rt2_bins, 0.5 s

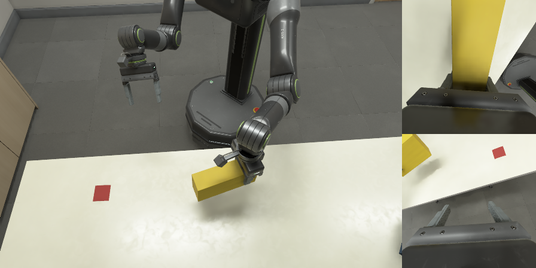R 633 76 920, 34 48 -81, 60 -78 -20, 92. L 617 486 886, 0 0 -100, -49 -87 0, 54. Camera 978 628 1666, -41 -35 -84, -65 76 0

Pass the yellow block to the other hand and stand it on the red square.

0 133 134 138 145 105 153 42 148 94 131 127 129 58 153
